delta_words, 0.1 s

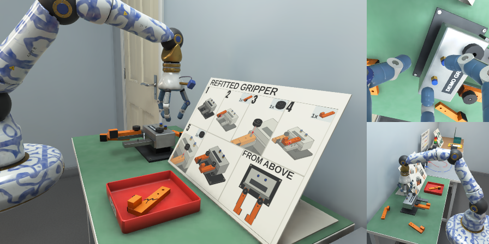R -39 185 824, 0 100 -1, -95 -1 -30, 47, tips 0 -32 147, 27 16 146, -28 16 147. Base. Camera 1165, 1 24 97, 100 -2 0

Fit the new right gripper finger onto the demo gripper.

R right 4 down 4 away 61 ccw 9 close 1i500500500m500500499
